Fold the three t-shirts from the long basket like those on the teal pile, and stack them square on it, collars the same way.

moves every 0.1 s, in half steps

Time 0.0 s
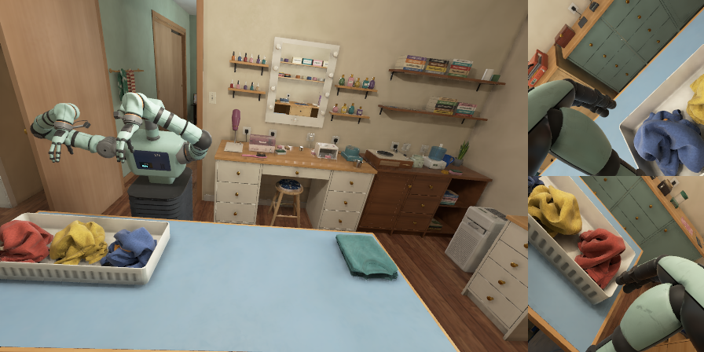C524 R289612505498600501507501400081t513490603i518589604m503589605e227601555 L384588462499600498494502600081t513510603i518411604m503410605e439578511

R501496503 L503498503
L513494505498492499500
L529492509495480496500
L540490514493472495500
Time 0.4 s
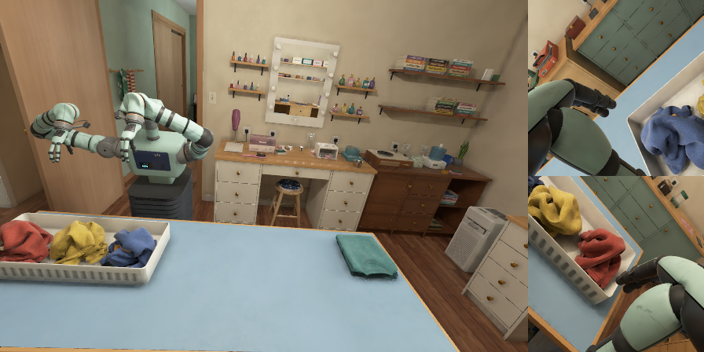C524 R289612505499600501507501400081t513490603i518589604m503589605e227601555 L388587463501600496484504599081t513510603i518411604m503410605e441576513

L542488513493470495500
L542488513495470496500
L540490512495470496500
L540492512494468493500
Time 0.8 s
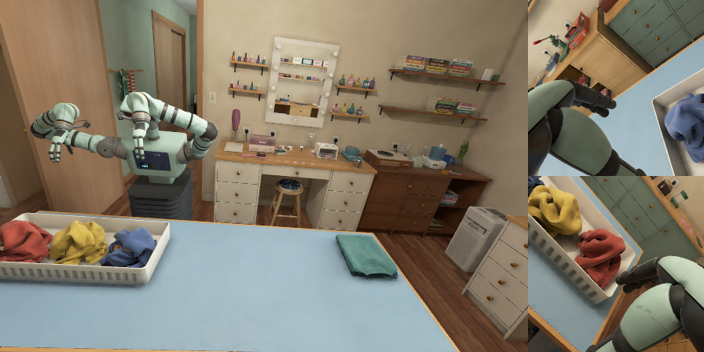C524 R289612505499600501507501400081t513490603i518589604m503589605e227601555 L397585466506600492461510592081t513510603i518411604m503410605e444570519

L540490514494468493500
L540488514493470495500
L540488512493470495500e500468532
L540490512494470493500
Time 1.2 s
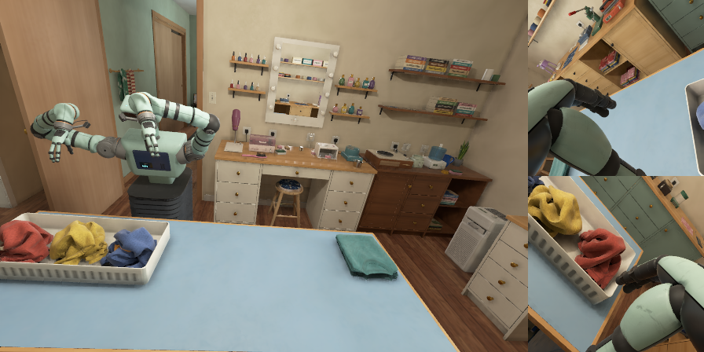C524 R289612505499600501507501400081t513490603i518589604m503589605e227601555 L405583469512599490441516579081t513510603i518411604m503410605e445563526

L539490511494470493500e492470529
L539490511495470496500
L540490512495470496500
L540490512494470493500e488476525
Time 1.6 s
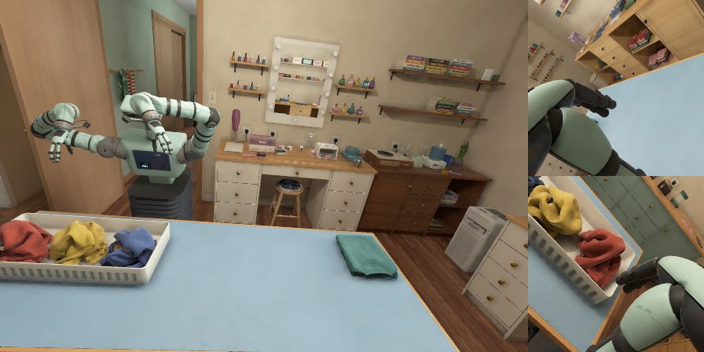C524 R289612505499600501507501400081t513490603i518589604m503589605e227601555 L414582472519598489425521563081t513510603i518411604m503410605e444557533

L540490512494470493500
L539490511494470493500
L539490511494470493500
L541490510493470495500e478478521
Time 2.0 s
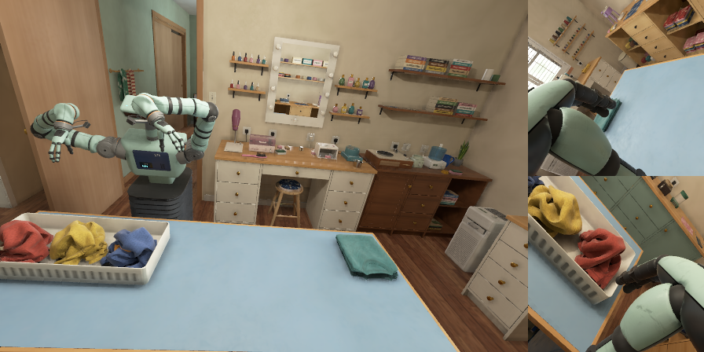C524 R289612505499600501507501400081t513490603i518589604m503589605e227601555 L422580475525596490414527542081t513510603i518411604m503410605e441552539

L541490510493470495500
L540490512494470493500
L541490510494470493500e487494501
L529494508495478496500
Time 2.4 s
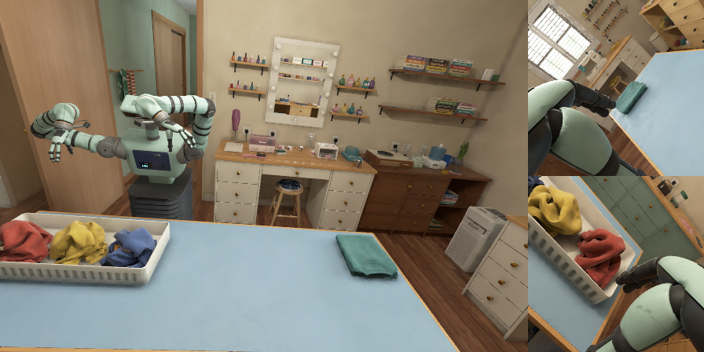C524 R289612505499600501507501400081t513490603i518589604m503589605e227600555 L430579477531595492408532521081t513510603i518411604m503410605e437548542

hold
L503496503
hold
hold
hold
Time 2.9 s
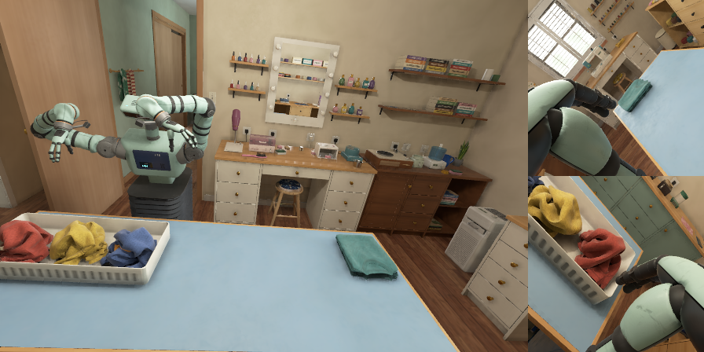C524 R289612505499600501507501400081t513490603i518589604m503589605e227600555 L431578477532594492407533519081t513510603i518411604m503410605e437548543

L503498503
L505498504
L504496506
hold
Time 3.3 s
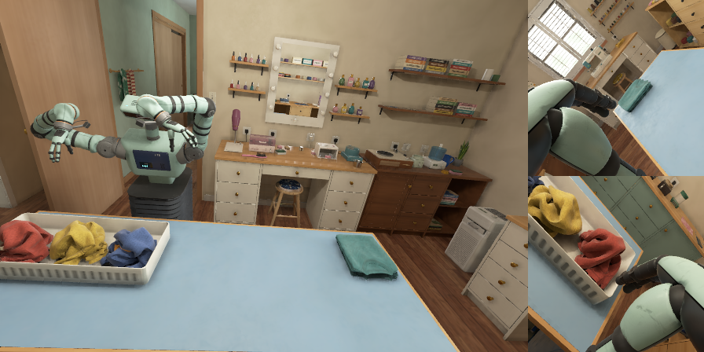C524 R289612505499600501507501400081t513490603i518589604m503589605e227601555 L431578477532594492407533519081t513510603i518411604m503410605e437547543

hold
hold
L494518489503514503500t500499500i500501500
L484540474507528505500i500502501m500502500
L480548468507532505500t500494502i500504501m500503500
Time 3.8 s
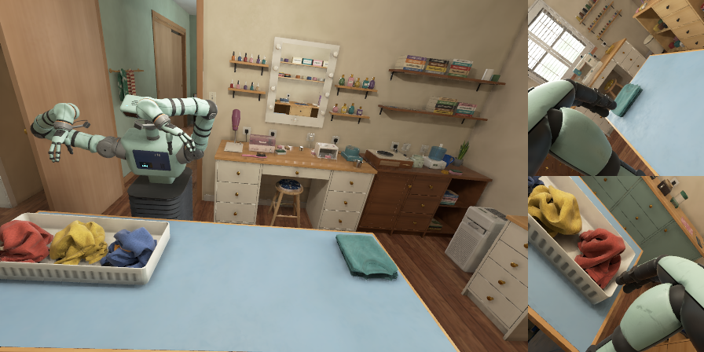C524 R289612505499600501507501400081t513490603i518589604m503589605e227601555 L429583474529595491409531529081t513509603i518412605m503411605e440551540

L480546468504532506500t500499501i500501501
L480546470504532506500
L480546470506532507500t499500500i500501500m500501500
L480544468506534507500t500499500i500501500m500501500
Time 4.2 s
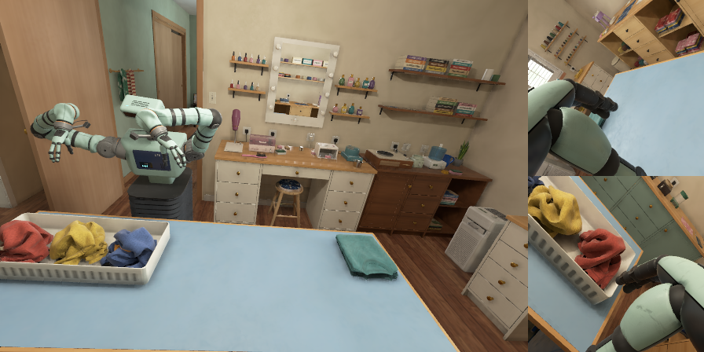C524 R289612505499600501507501400081t513490603i518589604m503589605e227601555 L425594466523597489418525552081t513508604i518415606m503413605e447559532

L480546468507534505500t500498500m500502500
L480546468505532504500t500496501
L480546468504532506500t500490502i500501500m500503500
L482546469506534507500t500499500i500498499m500501500
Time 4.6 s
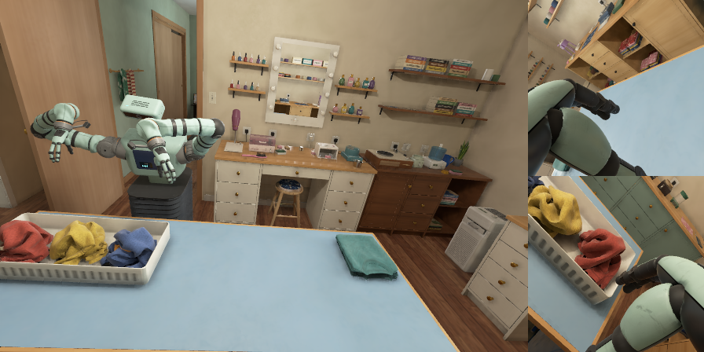C524 R289612505499600501507501400081t513490603i518589604m503589605e227601555 L420605457517598489433520572073t513503605i517419607m503415605e451568525

L482546469506534507500t500494501i500499500m500502501
L480546468506532507500t500503499i500494498m500501500
L479546468504532506500t500502499i500497498m500502500
L479546468504534506500
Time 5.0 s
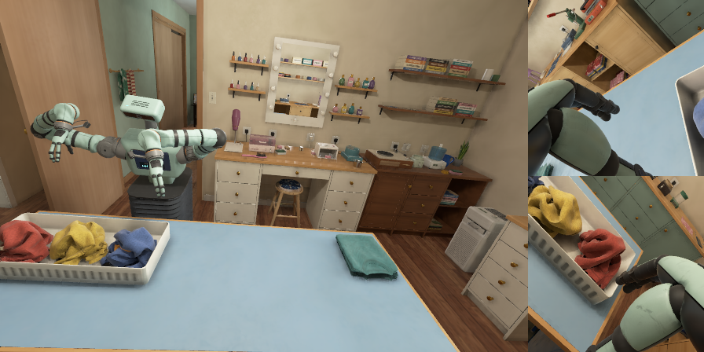C524 R289612505499600501507501400081t513490603i518589604m503589605e227601555 L416615449511599490453514587071t513502605i517419607m503417605e455578520

L480548468506534507500t500500499m500502500
L480548468506532507500
L480546468504532506500t500499500m500502500
L479546468504534506500t500496501i500494499m500501500
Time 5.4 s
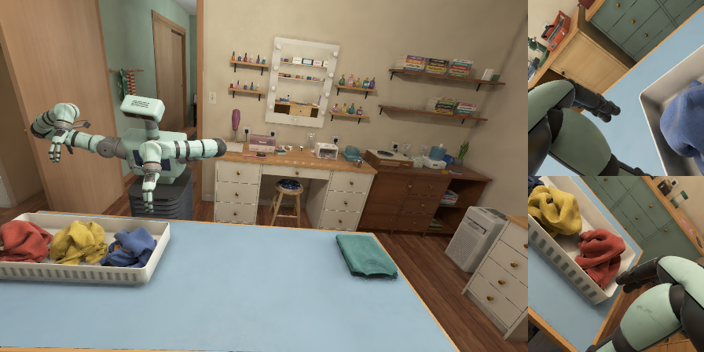C524 R289612505499600501507501400081t513490603i518589604m503589605e227601555 L411626440505600494476507597069t513502604i517421607m503419605e456588515

L479546468506534507500t500488501i501500500m500504500
L479546468506532507500t500499500i501498499m500502500
L480548468504530506500i500501499m500501500
L489552480501518503500i500500499
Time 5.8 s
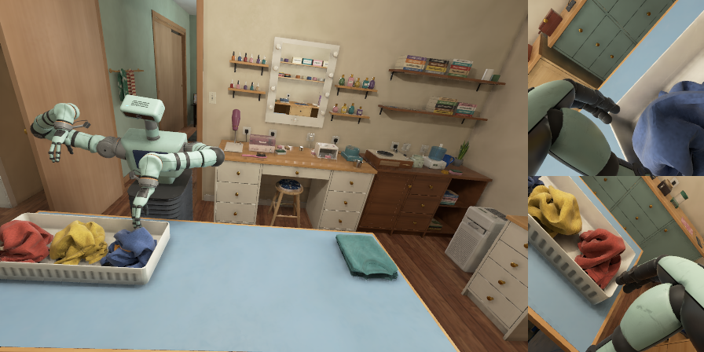C524 R289612505499600501507501400081t513490603i518589604m503589605e227601555 L406638432500600498500502600065t513497605i518419606m503422605e454597510

L497558492499506502500i500502499
L501558496i500502500
L503558497
L501558496
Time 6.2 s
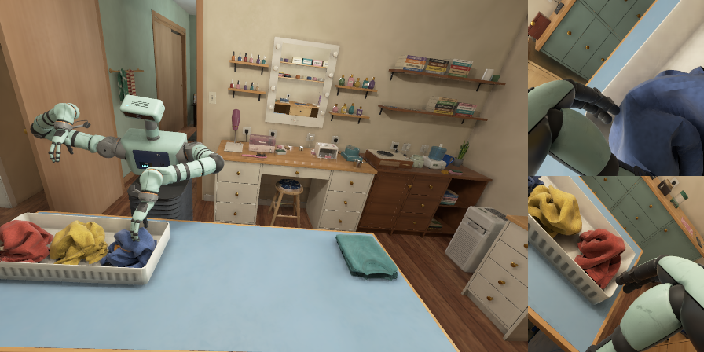C524 R289612505499600501507501400081t513490603i518589604m503589605e227601555 L406651430499600498502502600066t513500605i518421606m503422605e454605509

L500558496
L501558496
L501554498e492526493
L500530500
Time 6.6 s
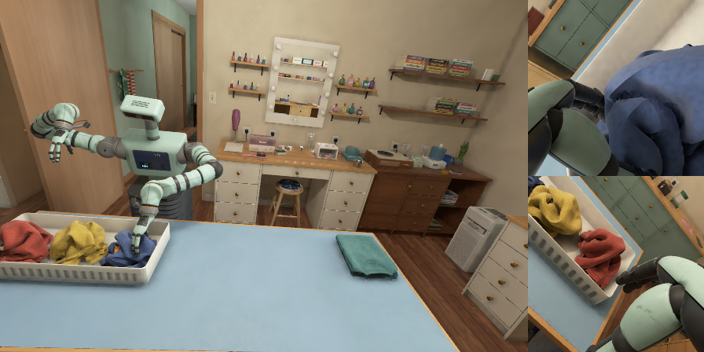C524 R289612505499600501507501400081t513490603i518589604m503589605e227601555 L406665429499600498502502600066t513500605i518421606m503422605e453611507

hold
L501498503
Lt500497500i500501500m500503500
Lt500495500i500503500m500505500
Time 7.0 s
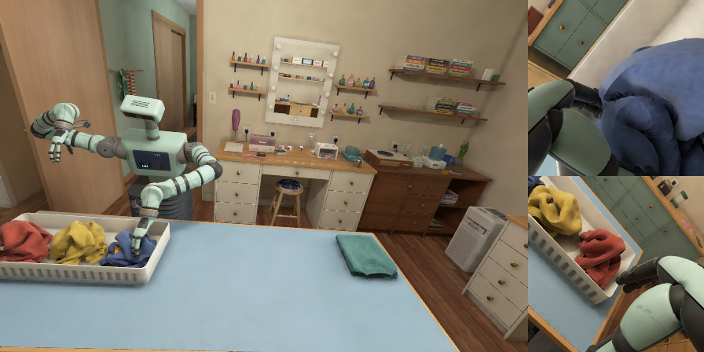C524 R289612505499600501507501400081t513490603i518589604m503589605e227601555 L406666428499600498502502600064t513499605i518422606m504423605e453611507

Lt500493500i500506500m500507500
Lt500489500i500511500m500510500
Lt500488500i500510500m500507500
Lt500489500i500510500m500509500
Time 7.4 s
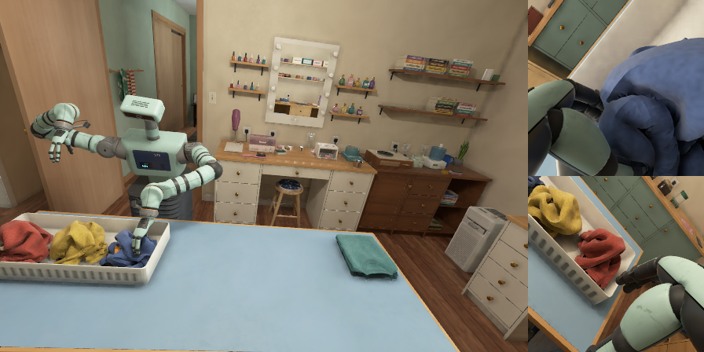C524 R289612505499600501507501400081t513490603i518589604m503589605e227601555 L406666428499600498502502600042t513487605i518432606m504433605e453611507

Lt500490500i500512500m500507500
Lt500490500i500513500m500511500
Lt500497500i500507500m500505500
Lt500496500i500507500m500506500
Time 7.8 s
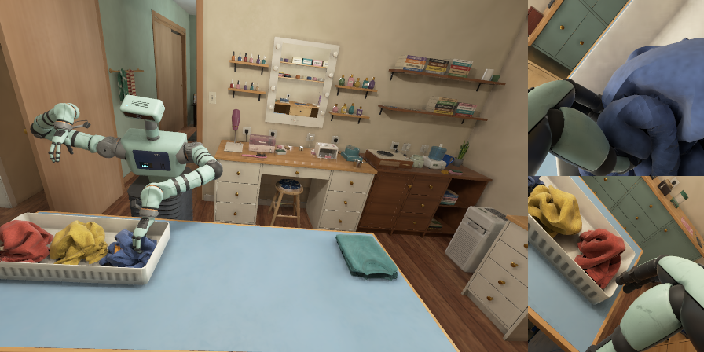C524 R289612505499600501507501400081t513490603i518589604m503589605e227601555 L406666428499600498502502600023t513479605i518444606m504442606e453611507

Lt500496500i500507500m500506500
Li500508500
Lt500495499i500508499m500506499
Lt500494500i500508499m500506500
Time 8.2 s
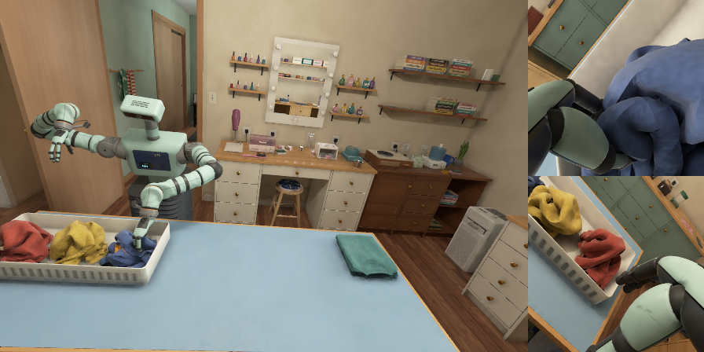C524 R289612505499600501507501400081t513490603i518589604m503589605e227601555 L406666428499600498502502600011t513474605i518453606m504449605e453611507

Li500507499m500505500
Lt500495500i500506499m500505500
Lt500494500i500506499m500506500
Lt500493499i500506498m500506500
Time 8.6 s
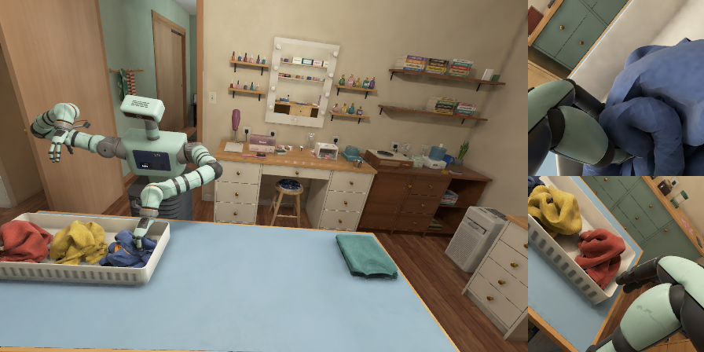C524 R289612505499600501507501400081t513490603i518589604m503589605e227601555 L406666428499600498502502600003t513472606i518457606m504455606e453611507

Lt500495499m500506499
Lt500494499i499504499m500503499
L499496502t502477492i498513494m500507496
Lt505463482i496522488m501511493
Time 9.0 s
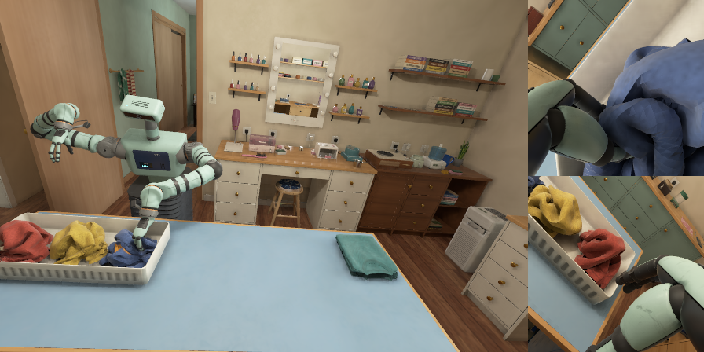C524 R289612505499600501507501400081t513490603i518589604m503589605e227601555 L405666428499600498502502600001t512471606i516457606m503457606e453611507

L501496503t507455472i496530481m501515490
hold
Lt507457472m502514491
hold
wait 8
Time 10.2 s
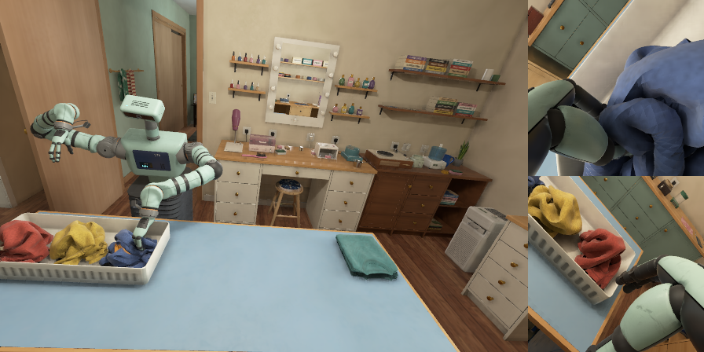C524 R289612505499600501507501400081t513490603i518589604m503589605e227601555 L405666428499600498502502600000t513470605i519457606m504458606e453611507

L501474503
L501452503
L501444503
L501444503
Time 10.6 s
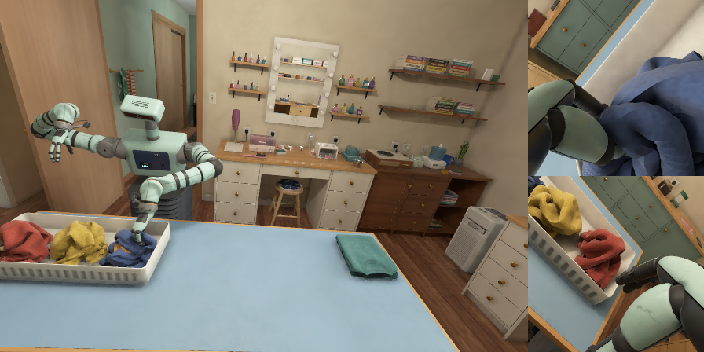C524 R289612505499600501507501400081t513490603i518589604m503589605e227601555 L406658428499600498502502600000t513470605i519457606m504458606e453608508

L501444503
L500442504
L498432510496500500500
L498418516491500501500
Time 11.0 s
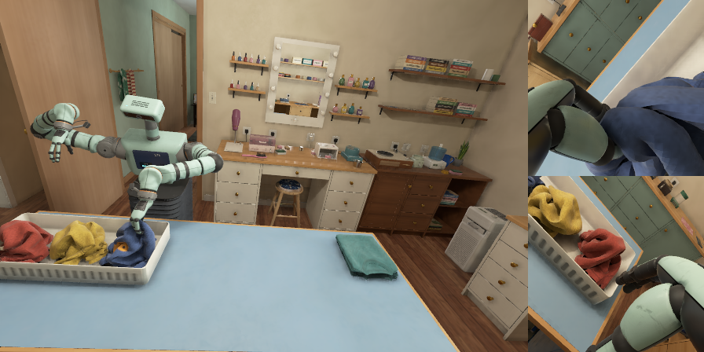C524 R289612505499600501507501400081t513490603i518589604m503589605e227601555 L405645429499600496502504600000t513470605i519457606m504457606e454602509

L499412519489500500500
L499412519489500500500
L497412518489500500500e501460513
L497412518489500500500
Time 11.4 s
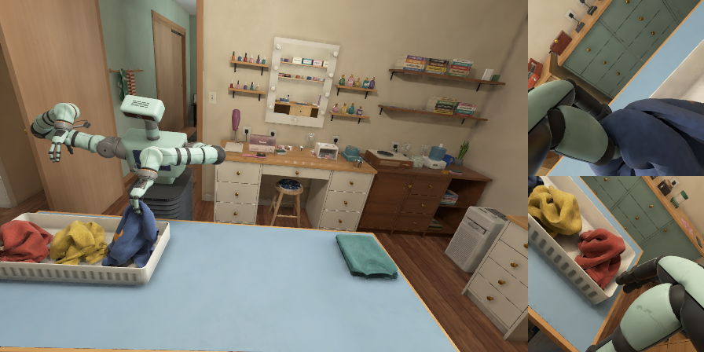C524 R289612505499600501507501400081t513490603i518589604m503589605e227601555 L405626432499599488502512599000t513469605i519457606m504457606e455593513

L498412516489500500500
L497410518489500500500
L498410521489500500500
L497412523489500500500
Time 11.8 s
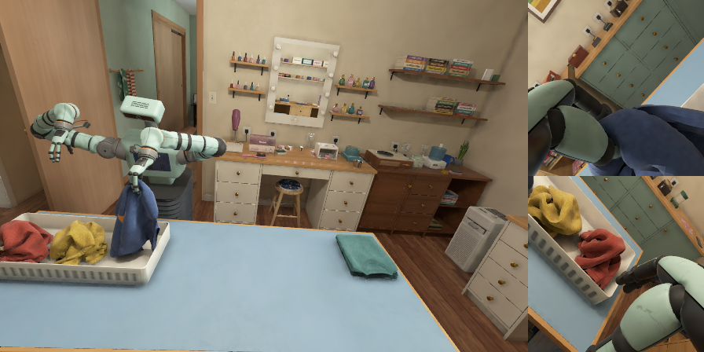C524 R289612505498600501507501400081t513490603i518589604m503589605e227601555 L404606436499598479502521598000t513469605i519457606m504457606e455585516

L496412520488500502500
L497418518488500502500
L500450511
L500482504
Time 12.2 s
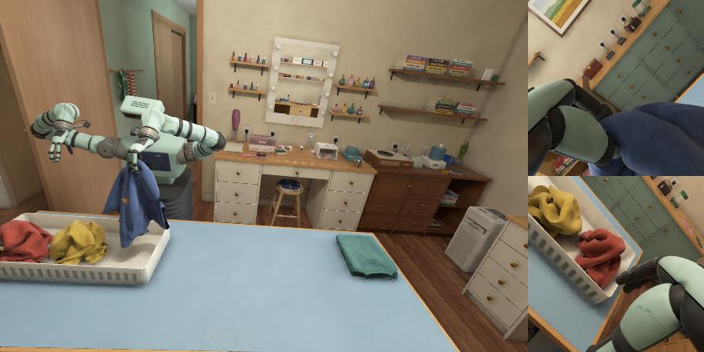C524 R289612505499600501507501400081t513490603i518589604m503589605e227601555 L403591439498596472502528596000t513469605i519457606m504457606e454580519

hold
hold
hold
hold
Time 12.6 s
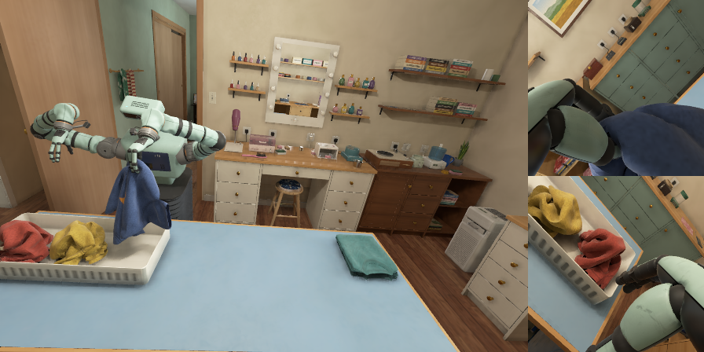C524 R289612505499600501507501400081t513490603i518589604m503589605e227601555 L403590438498596472502528596000t512469605i519457606m504457606e454580518

hold
hold
hold
hold
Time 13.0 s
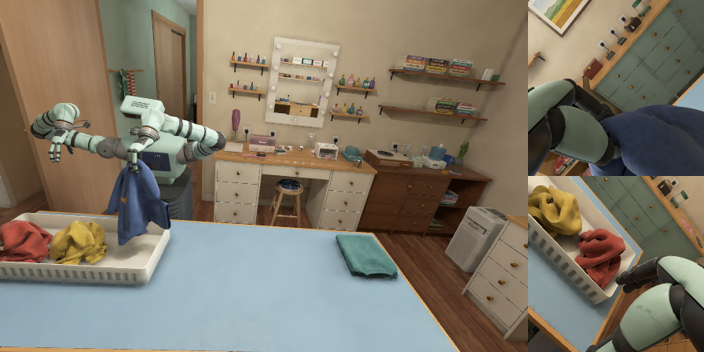C524 R289612505499600501507501400081t513490603i518589604m503589605e227601555 L403590439498596472502528596000t512469605i519457606m504457606e454580519

hold
hold
hold
hold
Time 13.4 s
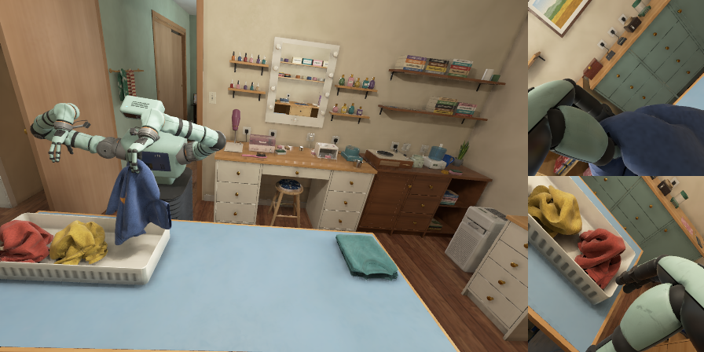C524 R289612505499600501507501400081t513490603i518589604m503589605e227601555 L403591438498596472502528596000t512469605i519457606m504457606e454580518

hold
hold
hold
hold
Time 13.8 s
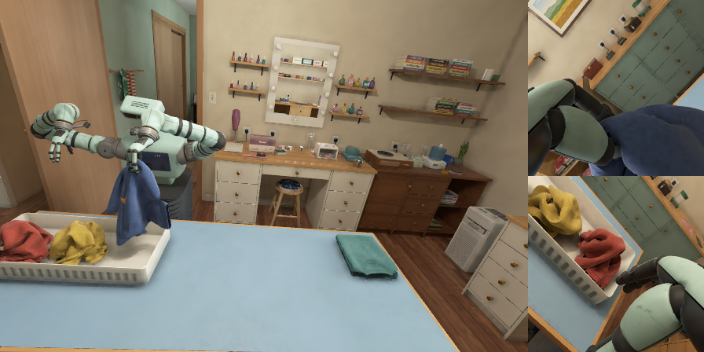C524 R289612505499600501507501400081t513490603i518589604m503589605e227601555 L403591438498596472502528596000t512469605i519457606m504457606e454580518

hold
hold
hold
hold
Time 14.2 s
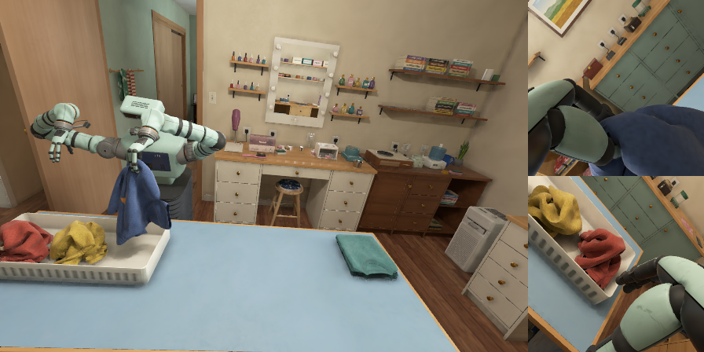C524 R289612505499600501507501400081t513490603i518589604m503589605e227601555 L403591438498596472502528596000t512469605i519457606m504457606e454580518

hold
hold
hold
Li495530481
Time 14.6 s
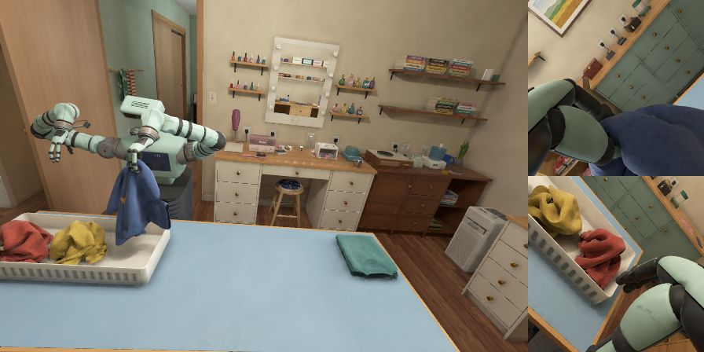C524 R289612505499600501507501400081t513490603i518589604m503589605e227601555 L403591438498596472502528596000t512469605i519457606m504457606e454580518

hold
hold
hold
hold
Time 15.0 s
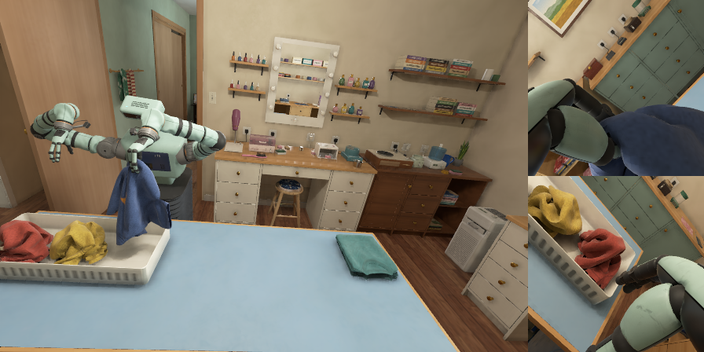C524 R289612505499600501507501400081t513490603i518589604m503589605e227601555 L403591438498596472502528596000t512469605i518457606m504457606e454580518

hold
hold
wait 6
R506496502491492494500 L494484510498502499500
R509494499482482491500 L484470517496502500500
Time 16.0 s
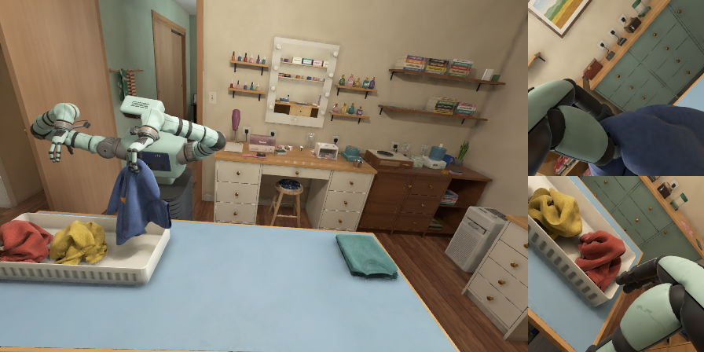C524 R290612505500600498510498400081t513490603i518589604m503589605e226603555 L402589439498596472503528596000t512469605i518457606m504457606e454579519

R507494499478478489500 L480464522496502500500
R507494499479480487500 L480466522496502500500
R508494497481480488500 L481468520496502500500
R510494497481478488500 L482468519496502500500
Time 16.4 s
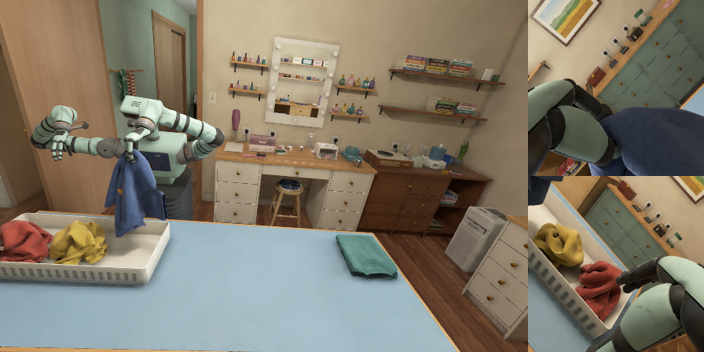C524 R291612503511598483525481405081t513490603i518589604m503589605e224616553 L398582443498595469504531595000t512469605i518457606m504457606e452576520

R510494497481480488500 L484466519496502500500e490480504
R508494497481480488500 L484466519496502500500
R509494499479480487500 L483466521496502500500
R510498497479480487500 L484470519496502500500
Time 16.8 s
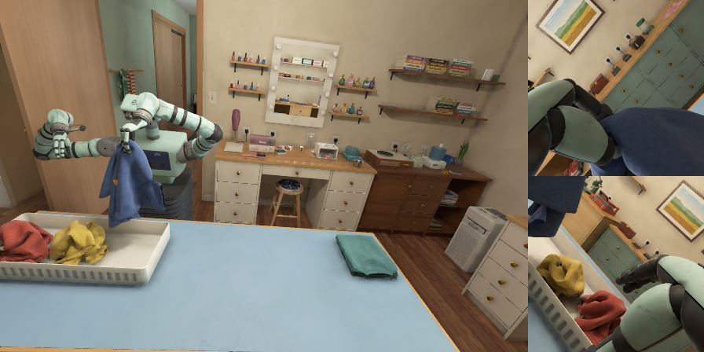C524 R293612502523593471536464414081t513490603i518589604m503589605e226631550 L393576447497594466506535594000t512469605i518457606m504457606e450571521

R509496493481480488500 L484466519496502500500
R509494495481478488500 L484466519497502501500
R508494497479478487500e534572469 L483466521496502500500
R508496497479480487500 L483466521496502500500
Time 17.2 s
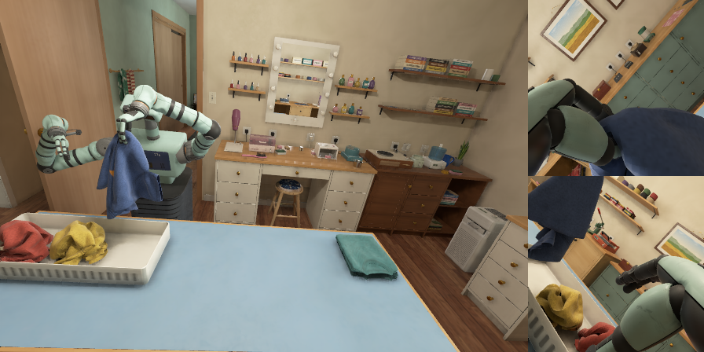C524 R295611499538585462545448428081t513490603i518589604m503589605e232647544 L389569450496593463507537592000t512469605i518457606m504457606e447568522

R508496497480480490500 L483466521495502502500
R510494496480480490500 L483466521495502502500
R510494496481480488500e553558470 L485468522496502500500
R509496495481480488500 L485468522496502500500
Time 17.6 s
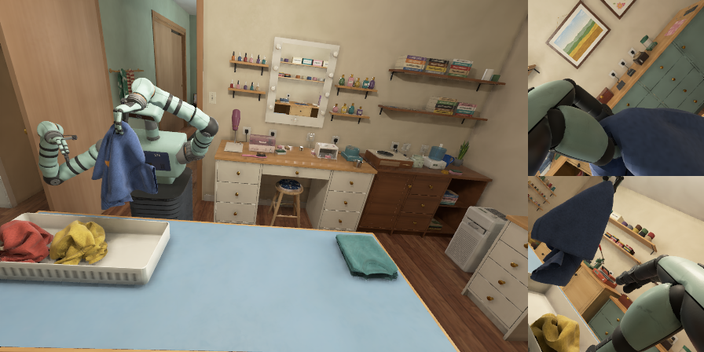C524 R297611497551574457550434445081t513490603i518589604m503589605e241660538 L385562454495591460508540591000t512469605i518457606m504457606e444565523

R509496495481480488500 L483466521496502500500
R509496495481480488500 L482468519496502500500
R509496495479480487500 L483466521496502500500
R509496495481480488500 L484470519496502500500
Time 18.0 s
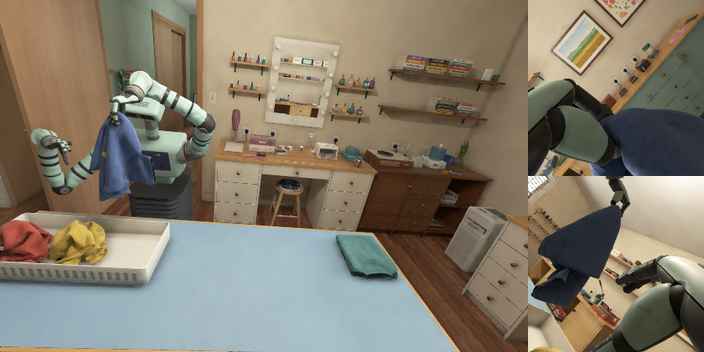C524 R299611495565562456550422464081t513490603i518589604m503589605e253670533 L380555458495590457509543590000t512469605i518457606m504457606e440561525

R507496499490488494500 L490480513
hold
hold
hold
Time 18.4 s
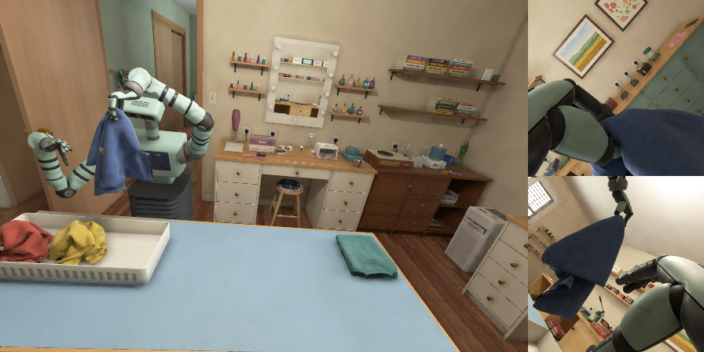C524 R300611494569558456550419470081t513490603i518589604m503589605e257672532 L379553459494590456510544589000t512469605i518457606m504457606e439560525

L503496503
R501496503
R502494505 L503496503
hold
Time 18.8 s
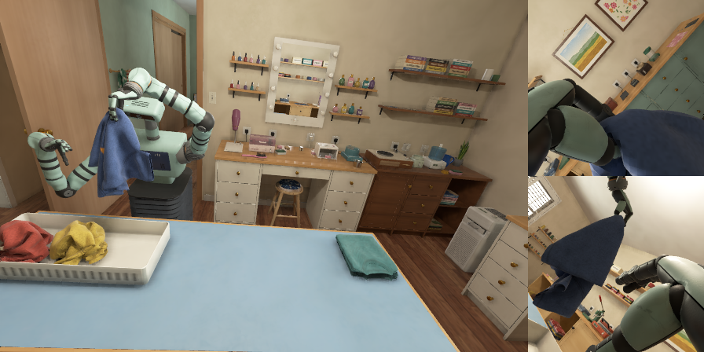C524 R300610494569558456550419470081t513490603i518589604m503589605e256672532 L379553459494590456510544589000t512469605i518457606m504457606e439560525

hold
hold
R501496503
hold
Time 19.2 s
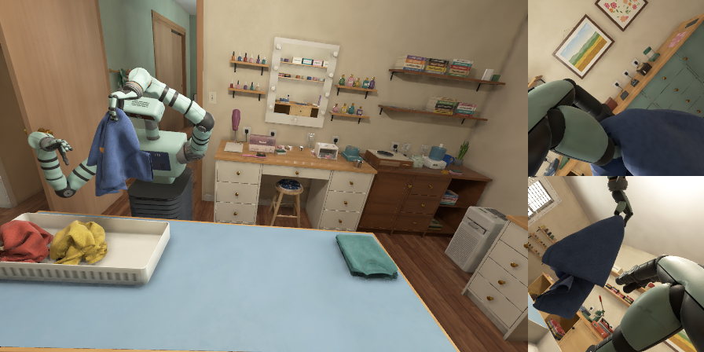C524 R300610495569558456550419470081t513490603i518589604m503589605e256672532 L379553459494590456510544589000t512469605i518457606m504457606e439560525

hold
hold
hold
hold
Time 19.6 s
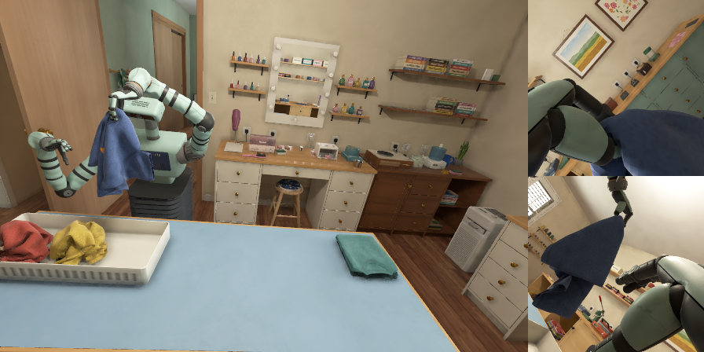C524 R300610495569558456550419470081t513490603i518589604m503589605e256672532 L379553459494590456510544589000t512469605i518457606m504457606e439560525

hold
hold
hold
hold
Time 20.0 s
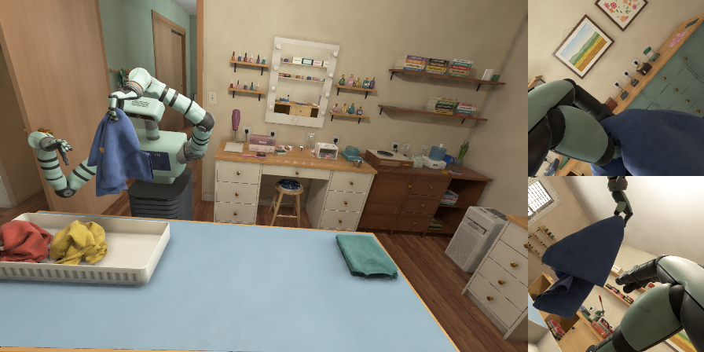C524 R300610495569558456550419470081t513490603i518589604m503589605e256672532 L379553459494590456510544589000t512469605i518457606m504457606e439560525

hold
hold
hold
hold
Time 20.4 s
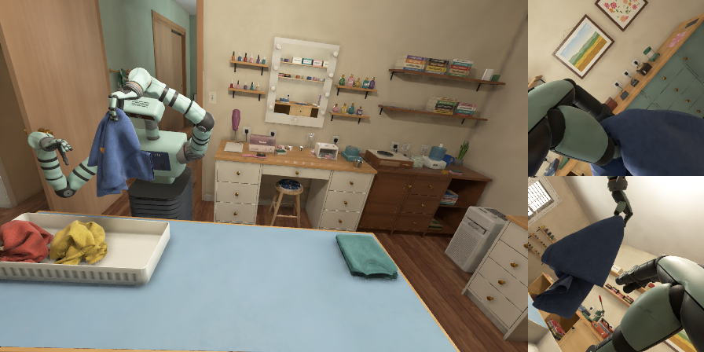C524 R300610495569558456550419470081t513490603i518589604m503589605e256672532 L379553459494590456510544589000t512469605i518457606m504457606e439560525

hold
hold
hold
hold
hold
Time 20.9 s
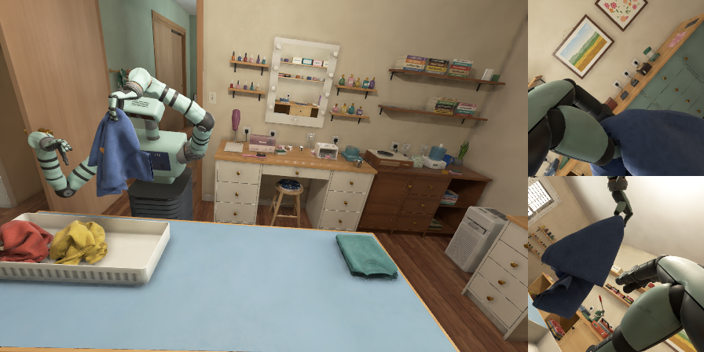C524 R300610495569558456550419470081t513490603i518589604m503589605e256672532 L379553459494590456510544589000t512469605i518457606m504457606e439560525

hold
hold
hold
hold
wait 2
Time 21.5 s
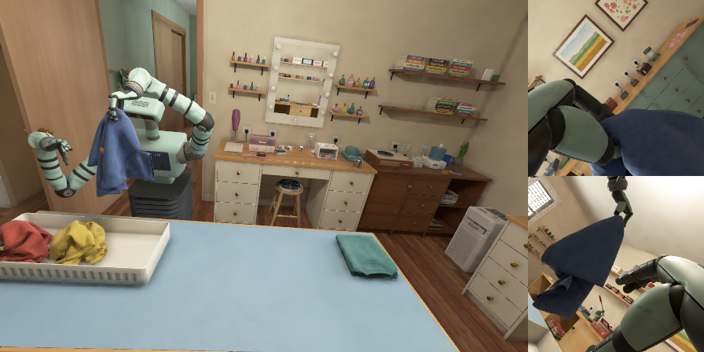C524 R300610495569558456550419470081t513490603i518589604m503589605e256672532 L379553459494590456510544589000t512469605i518457606m504457606e439560525

hold
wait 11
R504494501 L503498503
R509488499508506507500e481478488 L505502498
R514482497517514516500 L506506491502500501500
